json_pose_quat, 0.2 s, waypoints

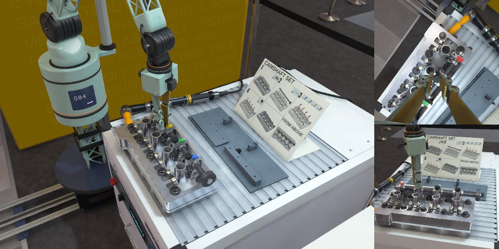R 651 199 197, 0 0 -100, -48 88 0, 24. Camera 1572 -217 995, -67 39 -63, 50 87 0
{"arm": {"position": [0.651, 0.199, 0.197], "rotation": [0.000, -0.250, 0.968, -0.002], "gripper": 0.024}}

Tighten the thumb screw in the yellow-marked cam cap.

{"arm": {"position": [0.651, 0.199, 0.193], "rotation": [0.000, -0.249, 0.969, -0.002], "gripper": 0.000}}
